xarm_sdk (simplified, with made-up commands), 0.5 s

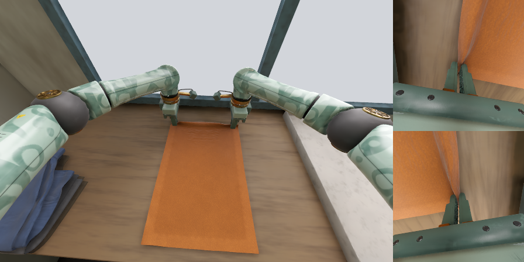R 621 -131 796, 0 0 -100, 100 -1 0, 5. L 627 122 795, 0 -1 -100, -100 1 0, 6. Base. Head 3 50. Camera 191 4 1258, 64 3 -76, 5 -100 0
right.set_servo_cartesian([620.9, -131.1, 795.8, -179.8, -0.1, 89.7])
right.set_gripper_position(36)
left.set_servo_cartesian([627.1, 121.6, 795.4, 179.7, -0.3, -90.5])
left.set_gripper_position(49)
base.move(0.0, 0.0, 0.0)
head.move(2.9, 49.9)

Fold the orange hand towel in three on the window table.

right.set_servo_cartesian([619.0, -131.7, 801.3, -179.7, -0.1, 89.3])
right.set_gripper_position(0)
left.set_servo_cartesian([624.4, 122.5, 802.1, 179.9, 0.0, -90.5])
left.set_gripper_position(53)
base.move(0.2, 0.0, 0.0)
